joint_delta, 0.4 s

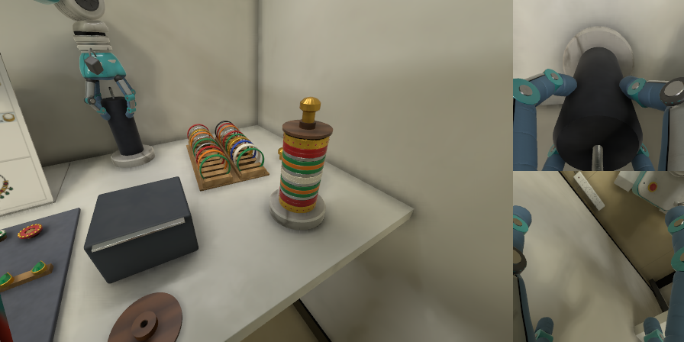R joints 58 72 -48 133 91 -96 -1, 334 -276 974, 0 0 -100, 30 95 0, 126, tips 0 -73 123, 72 0 123, 0 72 123, -72 0 123. L joints 55 102 -73 90 -75 70 -164, 367 612 933, 0 0 -100, -96 -28 0, 51, tips 0 32 122, 32 0 122, 0 -33 122, -32 0 122. Torso joints 449. Base. Head 34 31. Camera 149 50 1065, 70 48 -52, 56 -83 0

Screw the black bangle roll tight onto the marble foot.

R501498499498500499500500 L500495500495498500495499t500501500i500500500r500500500 B500500500
